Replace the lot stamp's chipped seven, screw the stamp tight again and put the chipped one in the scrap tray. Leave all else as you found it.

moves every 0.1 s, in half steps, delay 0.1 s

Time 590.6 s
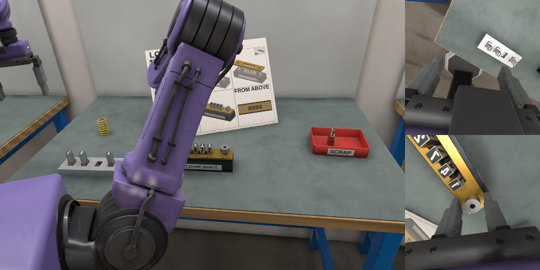C531 R475616427500600501452500412037e501522357 L382571427500600500597500526094e360533348

hold
hold
R500500500500500500463
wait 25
R500500500500504500500
R500500500500512500500
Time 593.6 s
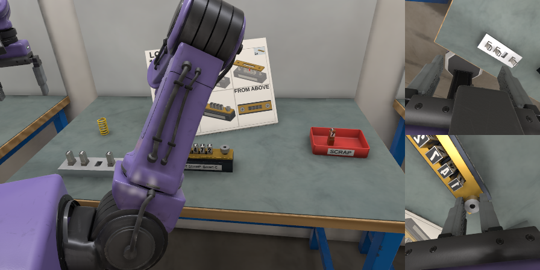C531 R475616427499600501452500412025e501522357 L382571427500600500597500526094e360533348

R500500500500522500500
R500500500500528500500
R500500500500530500500
R500500500500530500500
R500500500500528500500
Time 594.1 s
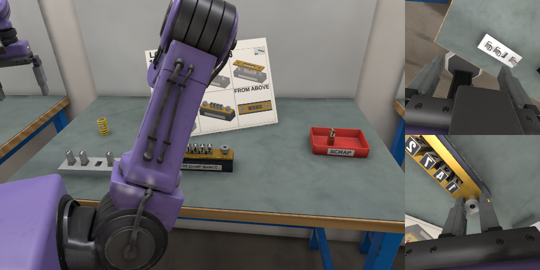C531 R475616427500600500439500421024e499521357 L382571427500600500597500526094e360533348

R500500500500528500500
R500500500500528500500
R500500500500530500500
R500500500500532500500
R500500500500532500500
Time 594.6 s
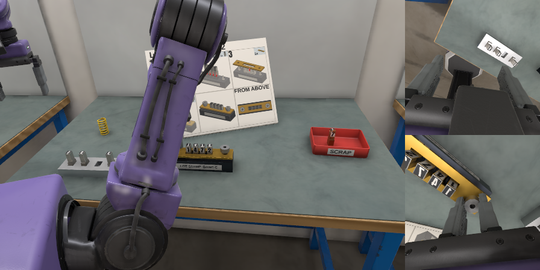C531 R475616427499600501425500434023e496519357 L382571427500600500597500526094e360533348

R500500500500492500500
hold
hold
hold
hold
